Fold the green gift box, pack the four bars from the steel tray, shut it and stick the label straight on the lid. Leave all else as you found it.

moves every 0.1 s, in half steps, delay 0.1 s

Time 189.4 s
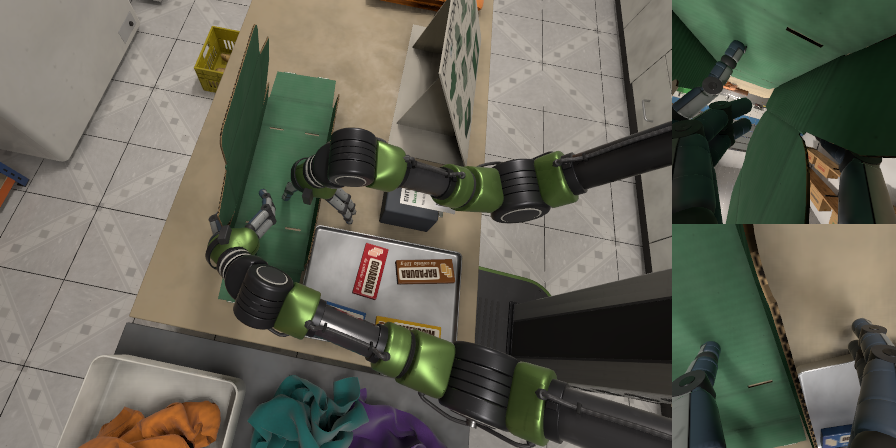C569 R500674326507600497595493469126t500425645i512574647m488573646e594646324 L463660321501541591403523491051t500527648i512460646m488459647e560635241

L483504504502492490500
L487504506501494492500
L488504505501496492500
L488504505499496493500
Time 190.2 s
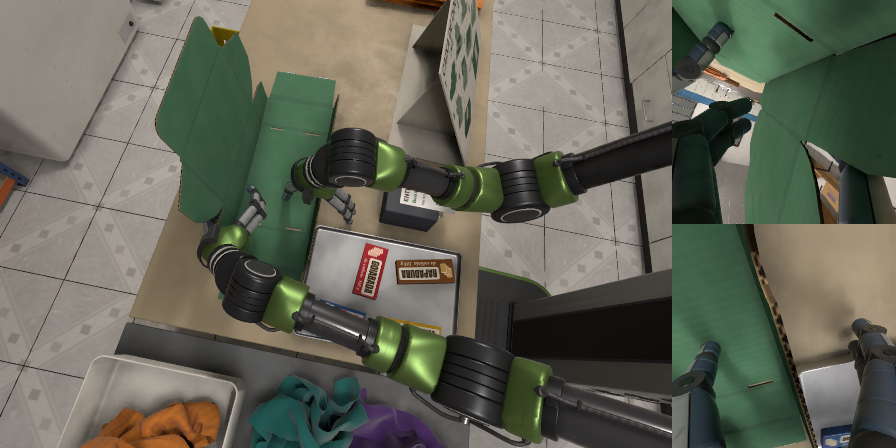C569 R500674326507600497595493469126t500425645i512574647m488573646e594646324 L458661322498540592407533484051t500527648i512460646m488459647e556630243

L490508504499496496500
L490508504
L491508505500496497500
L491506505502496496500
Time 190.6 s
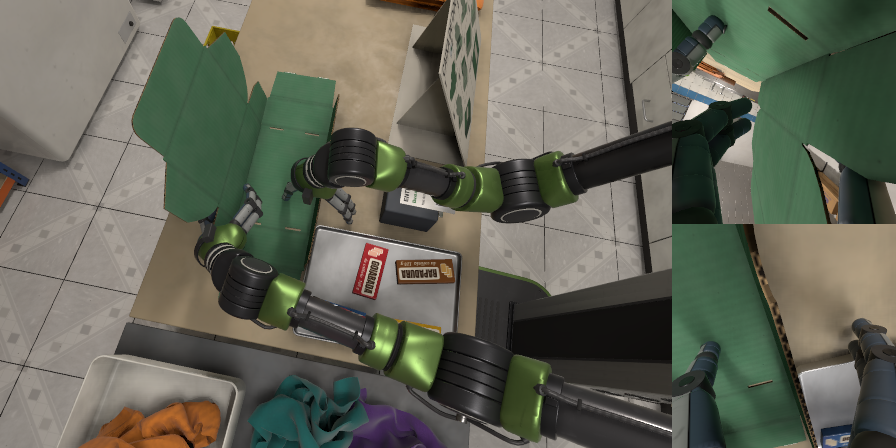C569 R500674326507600497595493469126t500425645i512574647m488573646e594646324 L457662323497541591408535482051t500527648i512460646m488459647e554628244

L493506504
hold
hold
hold
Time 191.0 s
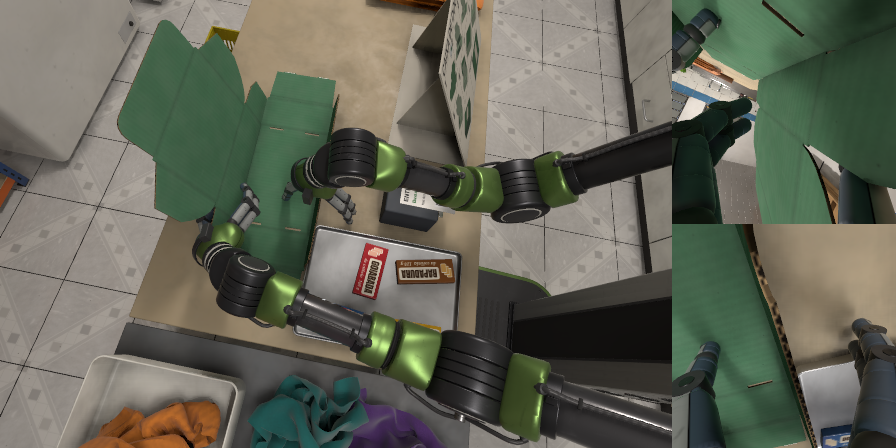C569 R500674326507600497595493469126t500425645i512574647m488573646e594646324 L455662323496540592409537480051t500527648i512460646m488459647e553626245

hold
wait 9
R504512502 L499504490500500497500t500508498i500506501m500507500
R505492503 L499504480t500510497i500505500
R502472506t500504502 L499504472t500510497i500504500m500505500
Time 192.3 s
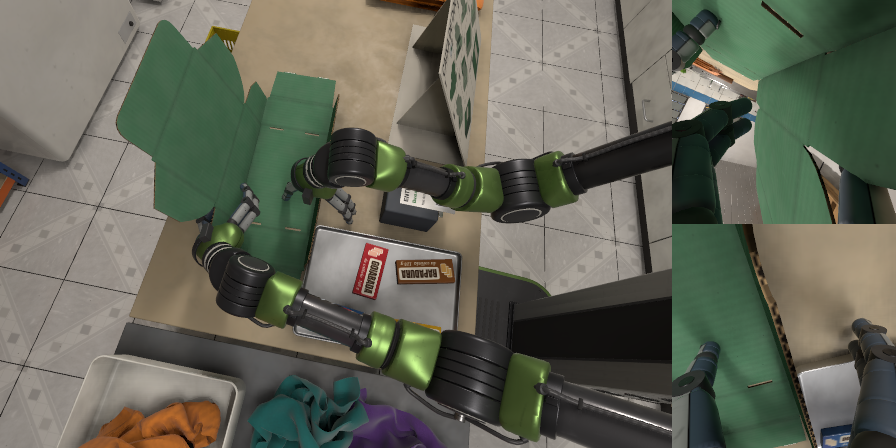C569 R500673326507600497595492470126t500424645i512574647m488573646e594645324 L455662323497540591409537480051t500529647i512461646m488460647e553626244

R502458506 L501500473500498497500
R503462503 L504496480t500500501
Rt500499499 L506494489502500499500t500498501
Rt500497499
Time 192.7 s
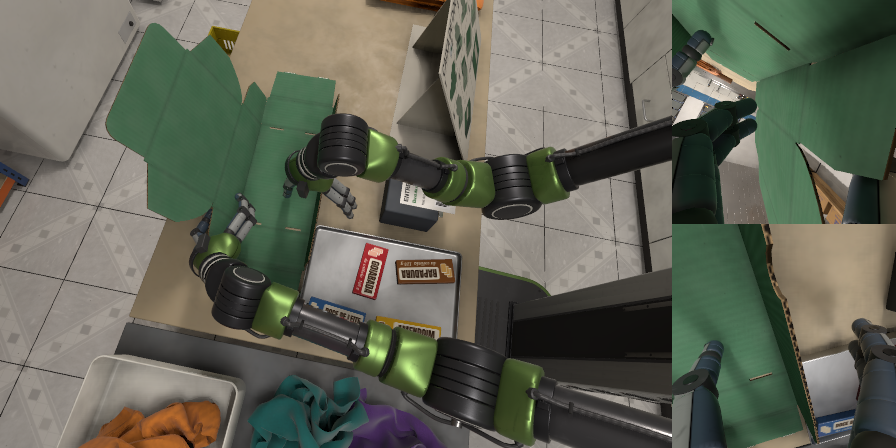C569 R500668327514599495594485470126t500428647i512574647m488573646e590643324 L454663319497541591410539480056t500538645i512465646m488465647e554629242

hold
Rt500498499 Lt500499500
hold
R503498500 L503498500
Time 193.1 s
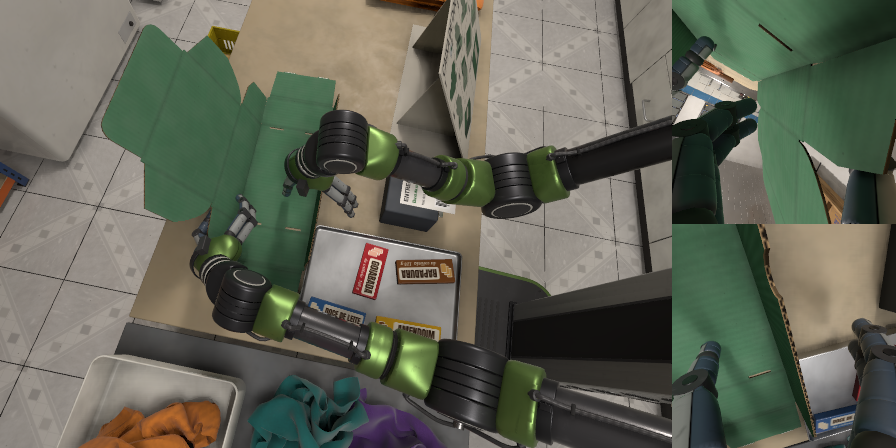C569 R500667327515599495594484470126t500425646i512574647m488573646e589642324 L455663318497540592410539480054t500536646i512465646m488465647e554629242

L503498500
L501500502
hold
hold
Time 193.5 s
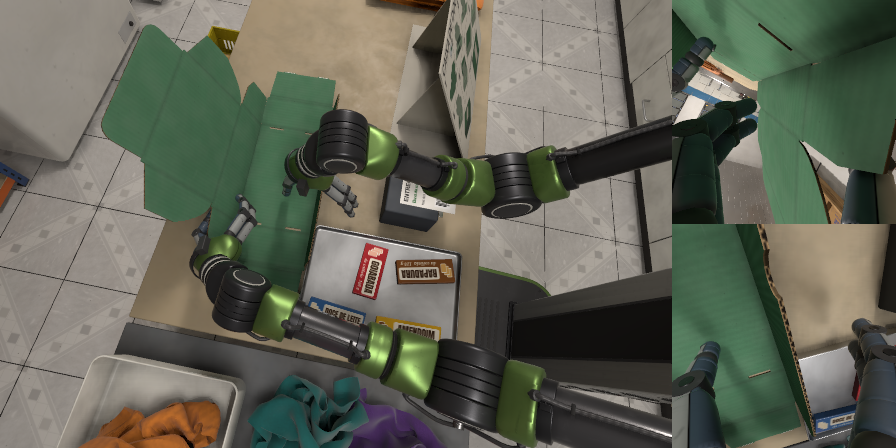C569 R501667327515599495594484470126t500425645i512574647m488573646e589642324 L455663318497540592410539480054t500536646i512465646m488465647e554629242

hold
hold
R505498512501502504500t500509500i500492500m500491500 L503498492
R507496523502502509500t500512500i500488500m500487500 L504500486
R508494533505504512500t500512500i500489500m500488500 L503502482499500498500
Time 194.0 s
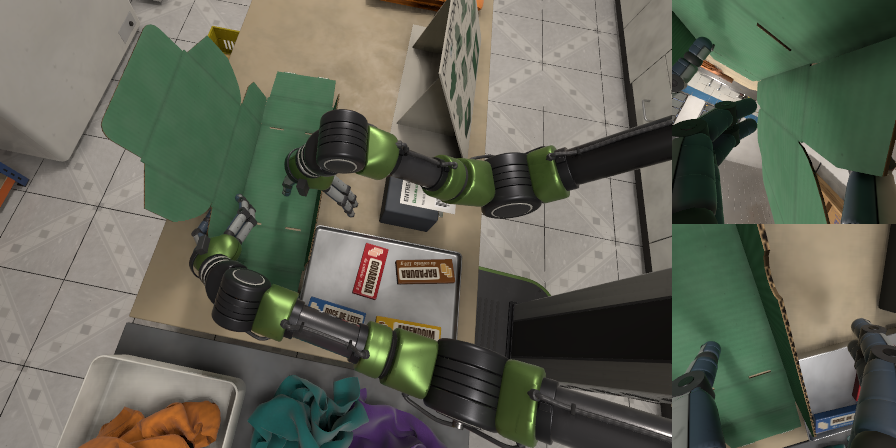C569 R501667328514599495594485470126t500427646i512572647m488571647e589642325 L455663318497540592410539480054t500536646i512465646m488465647e554628242

R507492536505504512500t500511500i500489500m500489500 L504502483
R509492535505504512500t500511500i500489500m500488500 L503502482500500497500
R508492533505502515500t500511500i500489500m500488500 L503502482
R506492534505502515500t500511500i500489500m500488500 L501500480
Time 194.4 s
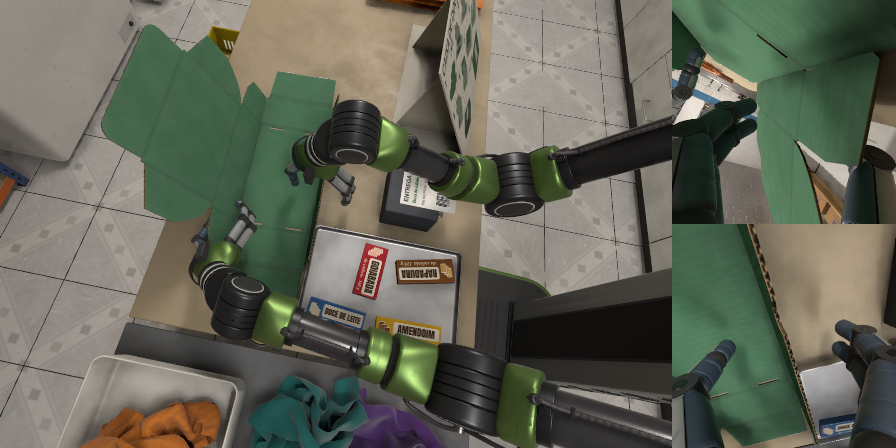C569 R501666334507600497594492468096t500443646i512556647m488555647e593645326 L455664315498541591411540480054t500536646i512465646m488465647e554630240

R507492536505504512500t500511500i500489500m500488500 L501498480
R507490536505504512500t500511500i500489500m500488500 L501498480500500497500
R509492532505504512500t500511500i500489500m500488500 L503500485
R506496522t500512500i500488500m500488500 L504500489
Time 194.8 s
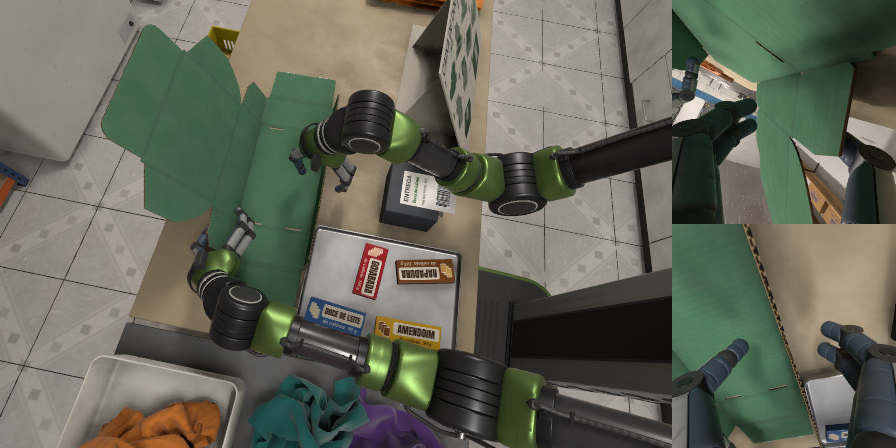C569 R502665340499600500594501466068t500456646i512543647m488540647e597647328 L455664311498540592411541480054t500536646i512465646m488465647e555630238

R504496510t500512500i500488500m500488500
Rt500512500i500487500m500489500
Rt500506500i500494500m500495500
Rt500506500i500494500m500496500
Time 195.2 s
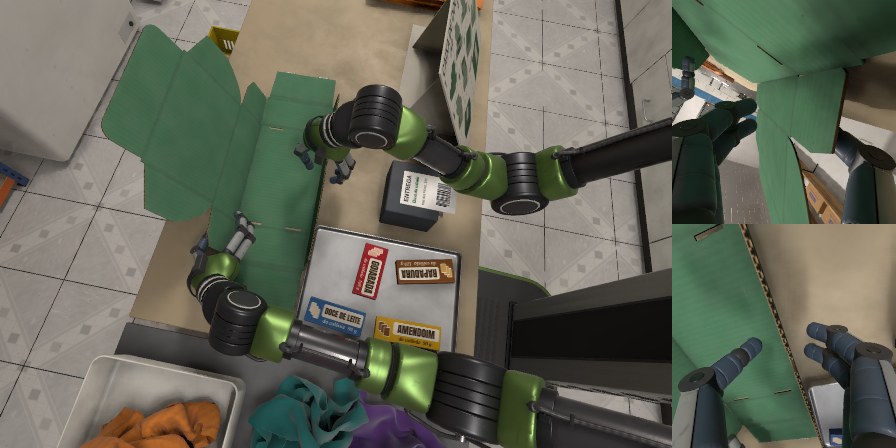C569 R503664343495600501593505465040t500471646i512529647m488526647e598649329 L455664310498540592411542480054t500536646i512465646m488465647e555631238

Rt500505499i500496499m500496499
Rt500504500i500496500m500497500
Rt500506500i500494500m500495500
Rm500496500
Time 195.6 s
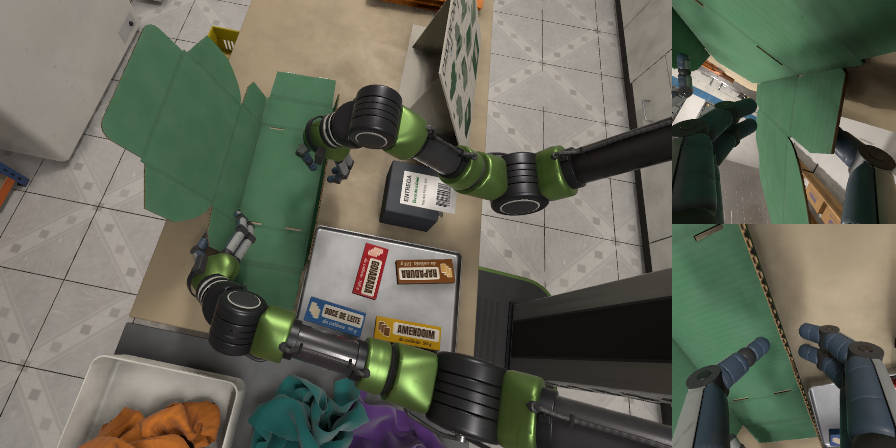C569 R503664343495600501593505465028t500477645i512523647m488521646e599649329 L455664310498540592411542480054t500536646i512465646m488465647e555631238

Rt500506500i500494500m500495500
Rt500506500i500494500m500495500
Rt500506500i500494500m500495500
Rt500506500i500494500m500495500
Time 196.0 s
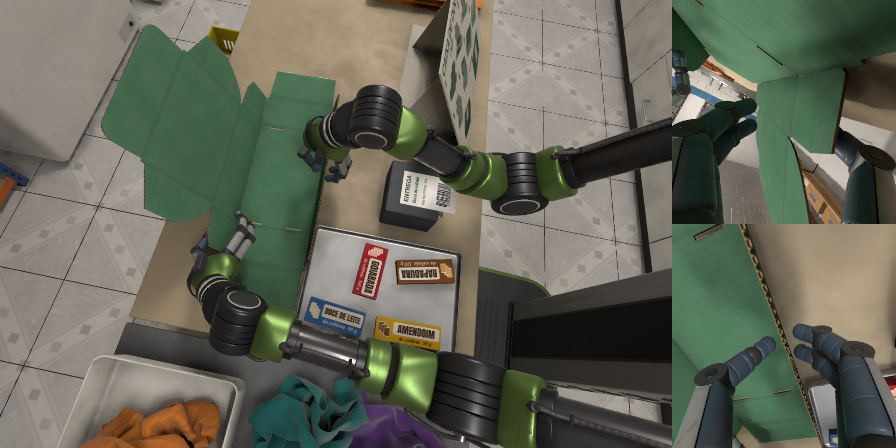C569 R503664343495600501593505465015t500484646i512516647m488516647e599649329 L455664310498540592411542480054t500536646i512465646m488465647e555631238

Rt500506500i500494500m500495500
Rt500506500i500494500m500499500
Rt500505500i500494500m500501500
Rt500504498i500496499m500496499
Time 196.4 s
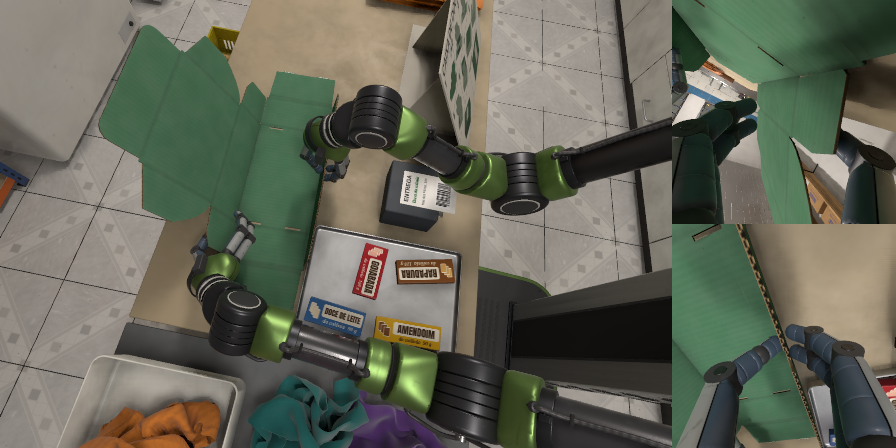C569 R503664343495600501593505465003t500491646i512509647m488512647e599649329 L455664310498540592411542480054t500536646i512465646m488465647e555631238

Rt500512493i500490495m500487495
Rt500520488i500484491m500480491
Rt500522486i500483490m500479490
Rt500522487i500483491
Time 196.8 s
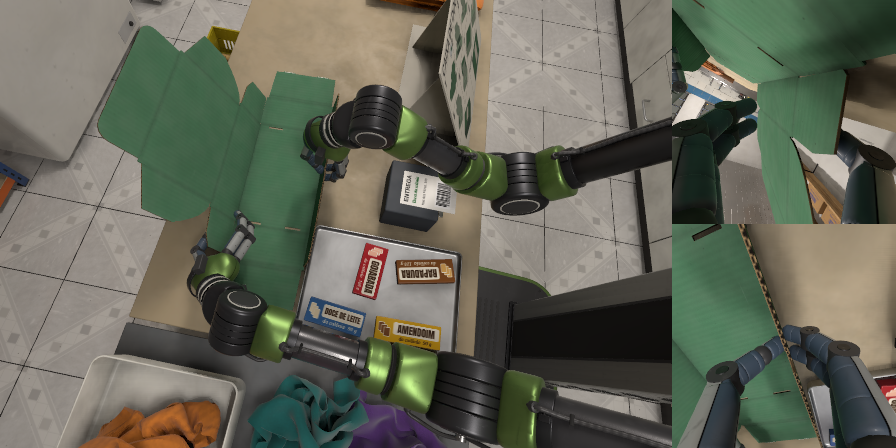C569 R503664343495600501593505465000t500494645i512506646m488511646e598649329 L455664310498540592411542480054t500536646i512465646m488465647e555631238

hold
Rt500521488
hold
hold
hold
hold
hold
hold
hold
hold
hold
hold
hold
hold
hold
hold
hold
hold
hold
Rt500520488m500479489
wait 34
Rt500520489m500478489
hold
hold
hold
hold
hold
hold
hold
hold
hold
R502504499 L502500496499498498500
R502510499 L503502492496498495500
L514498488495498491500
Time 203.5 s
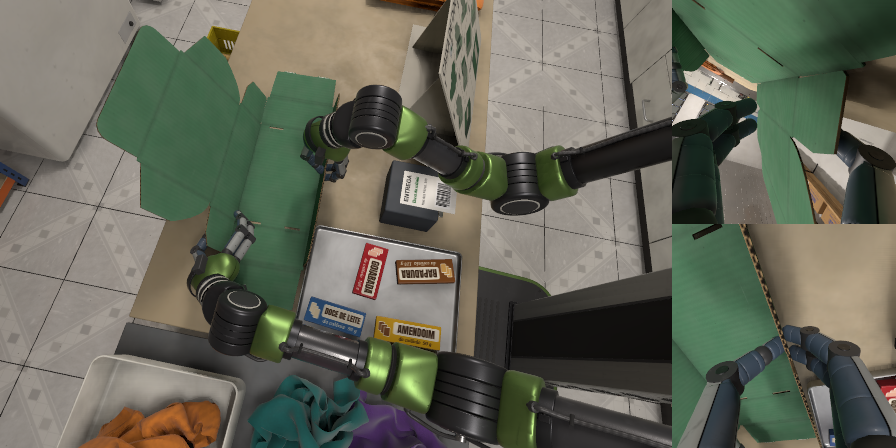C569 R503664343495600501594505465000t500494644i512506646m488510646e599649329 L455665310498540591411542480054t500536646i512465646m488465647e555631238

L522492486494498487500
L528490486494496484500
L529490488494496484500
L532488494493498482500
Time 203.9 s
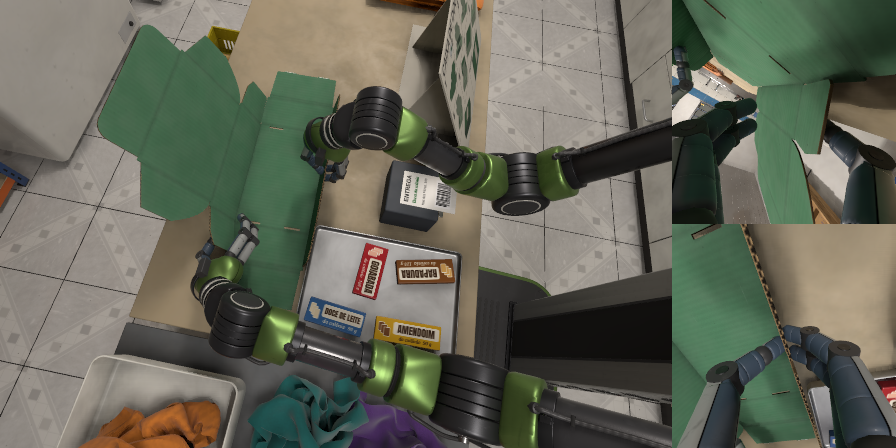C569 R503665343495600501594505465000t500494644i512506646m488510646e599649329 L458664308500544590415547477054t500536646i512465646m488465647e556632237

L533488501493500482500
L533488508491500484500
L533488511491500484500
L532488515491500487500
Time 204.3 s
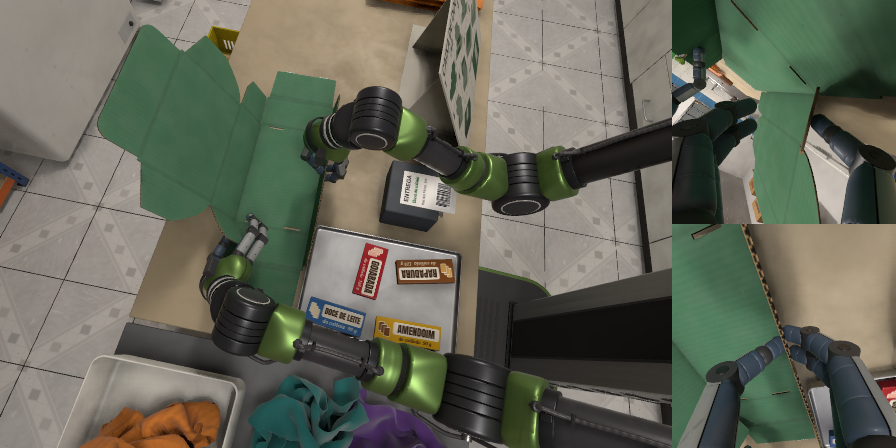C569 R503665343495600501594505465000t500494644i512506646m488511646e599649329 L463662307503547588421555473054t500536646i512465646m488465647e558634237

L528486518492502488500
L528486523494504490500
L526488527494504490500
L522492529496504493500t500498500
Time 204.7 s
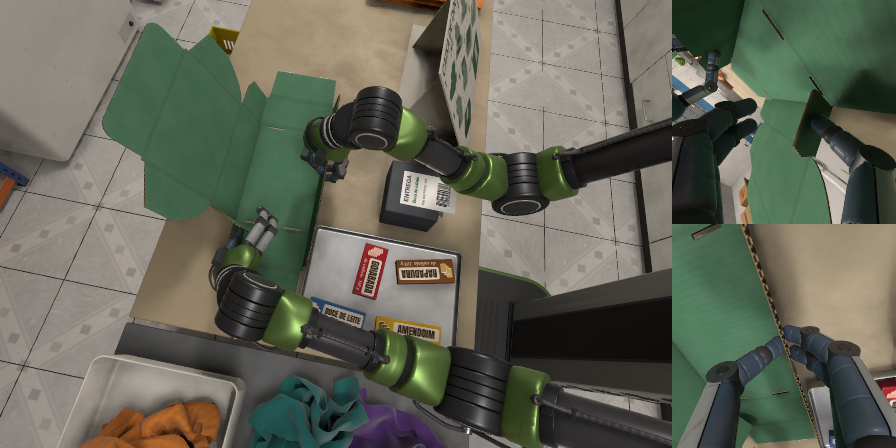C569 R503665343495600501594505465000t500494644i512506646m488511646e599649329 L468660310508551586425559471054t500536646i512465646m488465647e558634240

L519494528498504494500
L516496531499506496500
Rt500519490m500477488 L515496532499506496500
L509498532500506497500
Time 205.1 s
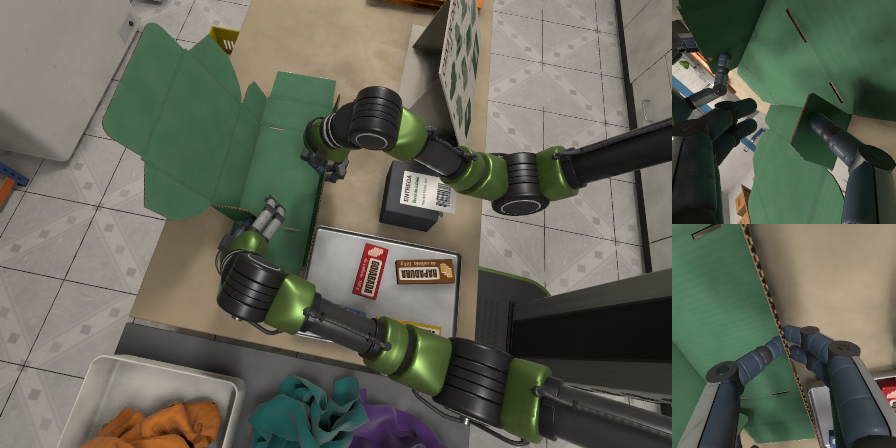C569 R503665343495600501594505465000t500494644i512506646m488510646e599649329 L472659315512553584427562472054t500536646i512465646m488465647e558633243

L505500530500506497500
L501502528500506500500
L499502527500506500500
L495502525500506500500
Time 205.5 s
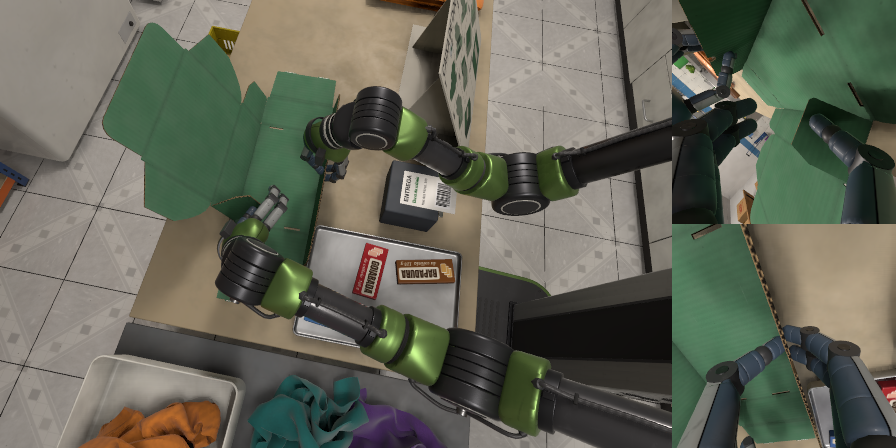C569 R503665343495600501594505465000t500494644i512506646m488510646e599649329 L473660321516553584427563474053t500535646i512465646m488465647e556629245

L494502524500506500500
L493502525
L493504525500504500500
L496502520t500500499
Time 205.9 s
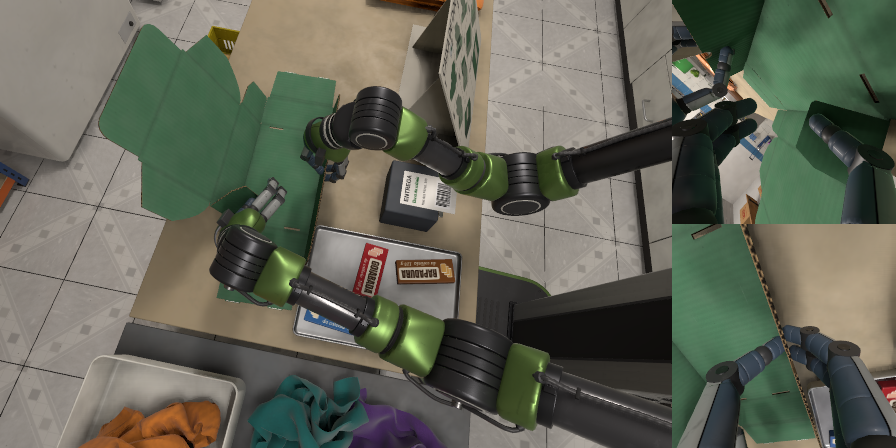C569 R503665343495600501594505465000t500494644i512506646m488510646e599649329 L472660326519553583426563477053t500535646i512465646m488465647e553625248

hold
Lt500501500
hold
hold
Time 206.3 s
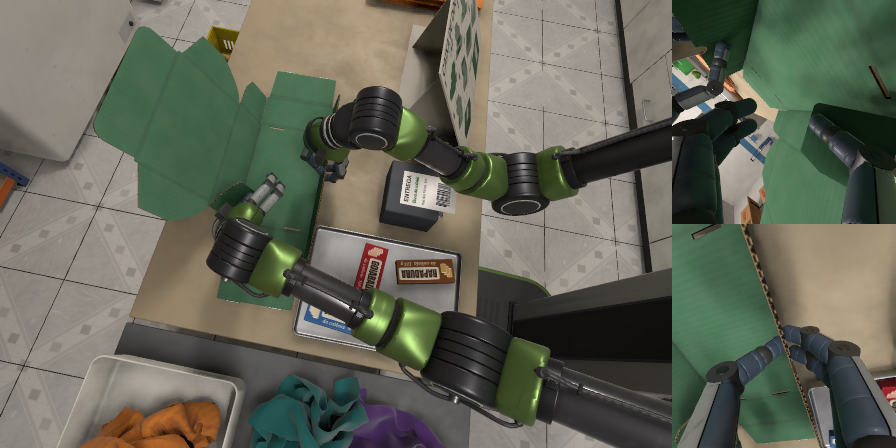C569 R503665343495600501594505465000t500494644i512506646m488510646e599649329 L471661328520553583426563478052t500534645i512465646m488465647e552622250

Lt500502500
hold
L500500497
hold
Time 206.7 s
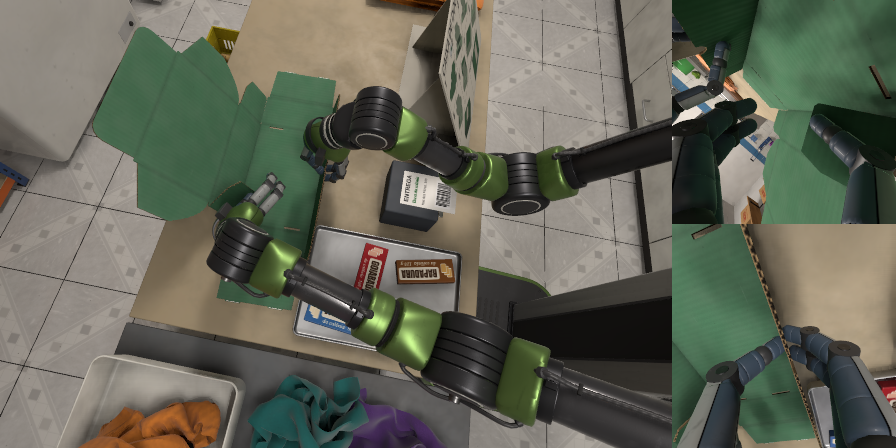C569 R503665343495600501594505465000t500494644i512506646m488510646e599649329 L471661328520553583426563478054t500536645i512465646m488465647e552622250

Lt500501501
hold
hold
L505498488500498500500
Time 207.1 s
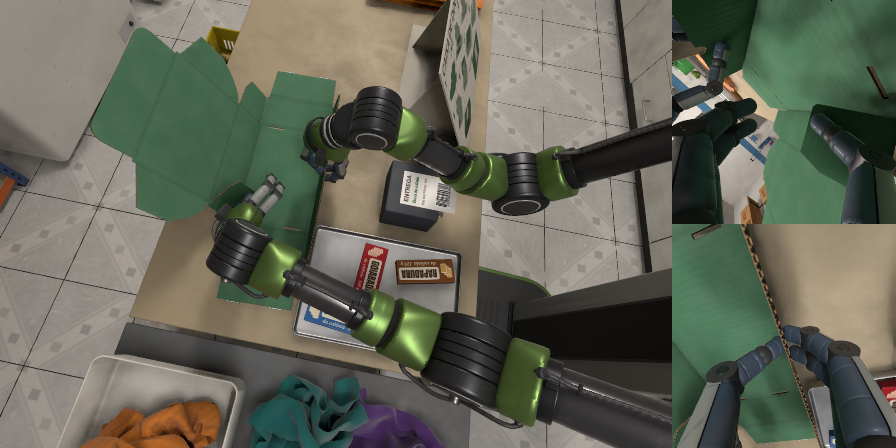C569 R503665343495600501594505465000t500494644i512506646m488510646e599649329 L471661328520553583426563478054t500536646i512465646m488465647e552622250

L509494474499494498500
L511492464499490496500
L510490462499488496500
L501492465499488493500t500499500
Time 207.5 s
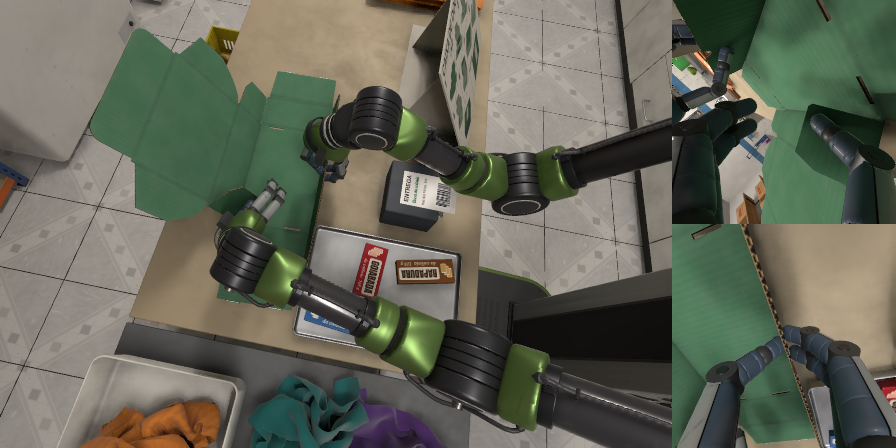C569 R503665343495600501594505465000t500494644i512506646m488510646e599649329 L472660323517553583428564474054t500536646i512465646m488465647e554626248

L493496464499486493500
L486498462499486490500
L486500462499486490500
L484500461499486490500
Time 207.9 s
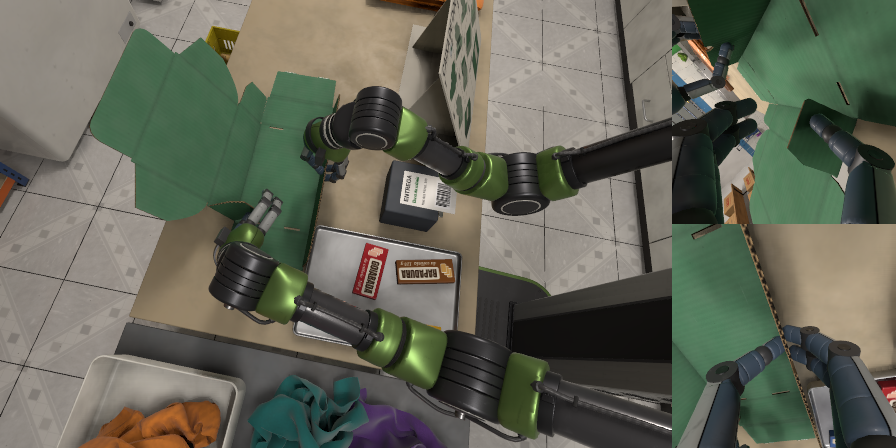C569 R503665343495600501594505465000t500494644i512506646m488510646e599649329 L471659317512553584434567468054t500536646i512465646m488465647e555629244

L489496459499484490500
L516484460498482486500
L547470462498480483500
L566462464499478480500
